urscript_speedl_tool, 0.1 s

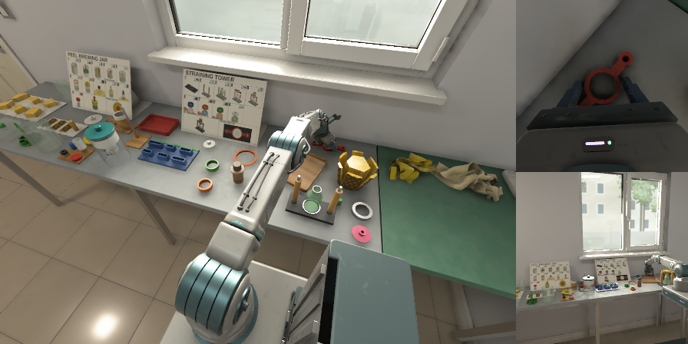R 344 714 809, 50 82 26, 46 0 -89, 78. Base. Head -72 49. Camera 733, 0 75 66, 100 0 0

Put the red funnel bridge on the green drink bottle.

speedl(in_tool([0.005, -0.001, -0.004, 0.00, 0.00, 0.00]), a=5)
rq_move(168)
set_base([0.000, 0.000, 0.00])
set_head([0.00, 0.00])
